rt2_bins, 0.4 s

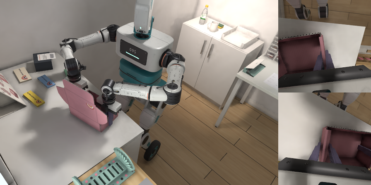R 487 -90 36, -1 15 -99, -8 98 15, 33. L 471 120 16, 0 2 -100, -9 100 2, 9. Base. Camera 1056 666 973, -63 -40 -67, -61 79 10

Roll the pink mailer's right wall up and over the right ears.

0 128 125 124 99 125 128 202 128 129 128 117 128 128 255 128 128 128
